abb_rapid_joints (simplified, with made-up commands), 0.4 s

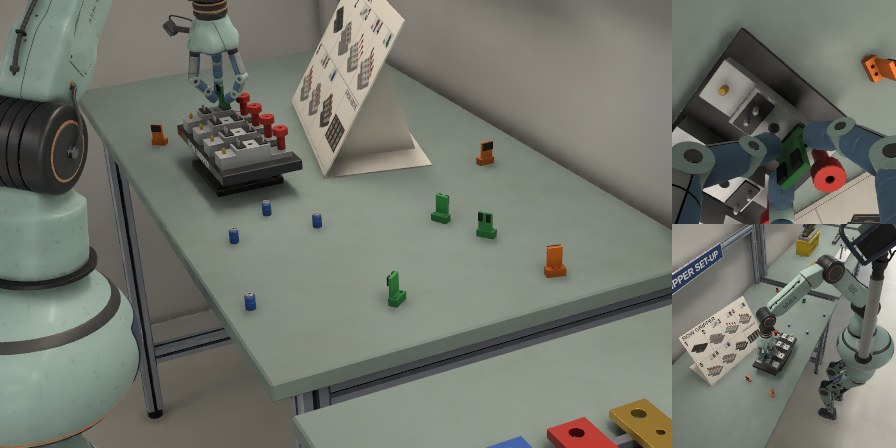R joints -50 33 85 -4 53 41, 358 445 120, 1 8 -100, 98 18 3, 21, tips 0 -11 144, 21 11 146, -20 9 144. Torso joints 285. Base. Camera -128 -1337 724, 33 84 -43, 92 -39 -6
MoveAbsJ [-49.8,32.7,85.4,-3.7,53.3,41.1], v10, fine, tool0;
g_MoveTo 21.3;
Set_thumb [0.0,-10.5,144.4];
Set_index [21.3,10.8,145.9];
Set_middle [-19.6,9.1,143.7];
Set_torso [285.1];
Set_base [0.0,0.0,0.0];

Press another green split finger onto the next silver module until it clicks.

MoveAbsJ [-49.8,32.5,85.3,-3.7,53.6,41.1], v10, fine, tool0;
g_MoveTo 31.0;
Set_thumb [0.0,-22.5,146.3];
Set_index [20.1,11.4,146.0];
Set_middle [-20.3,11.2,146.4];
Set_base [0.2,0.2,0.0];
